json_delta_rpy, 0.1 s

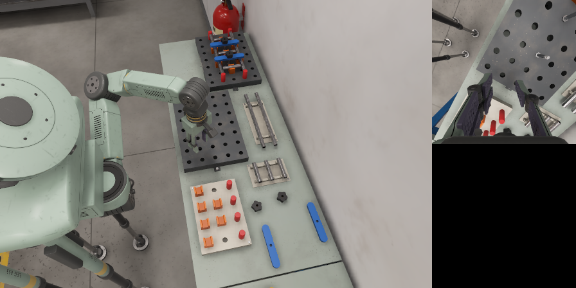R 521 149 135, 1 1 -100, 85 53 1, 41. Base. Camera 462 -431 1006, 11 54 -84, 98 -20 0

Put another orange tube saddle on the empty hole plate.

{"arm": {"position": {"x": -4.4, "y": -21.9, "z": -5.1}, "rotation": {"roll": 0.0, "pitch": -0.2, "yaw": -5.1}}}
